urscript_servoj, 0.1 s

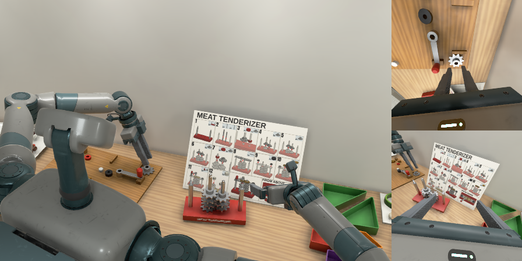R joints 96 77 -100 128 -113 31 -156, 608 -273 228, 65 53 -55, 63 -78 0, 128. L joints 86 49 -95 90 -82 65 -34, 677 262 72, 11 -33 -94, 95 31 0, 31. Torso joints 736. Base. Camera -460 -565 1169, 73 39 -57, 49 -87 2
servoj([1.6728, 1.3387, -1.7526, 2.2328, -1.9638, 0.5339, -2.7149]) # right
rq_move(0) # right
servoj([1.4962, 0.8571, -1.6542, 1.5731, -1.4281, 1.1322, -0.5886]) # left
rq_move(192) # left
set_torso([0.736])
set_base([0.000, 0.000, 0.0000])

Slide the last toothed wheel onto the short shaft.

servoj([1.4804, 0.8556, -1.6573, 1.5700, -1.4398, 1.1163, -0.5914]) # left
set_base([0.000, 0.000, 0.0002])
